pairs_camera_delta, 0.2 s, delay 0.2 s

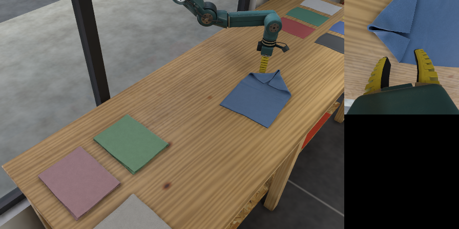R 451 -237 1585, 0 72 70, -28 67 -69, 62. Base. Camera 1026, -1 -72 -70

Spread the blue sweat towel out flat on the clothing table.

position x=+8 y=+47 z=+19 rotation rx=-0.2 ry=-9.8 rz=-9.8 grip=-12 | base forward=+0 left=+0 turn_left=+0.0
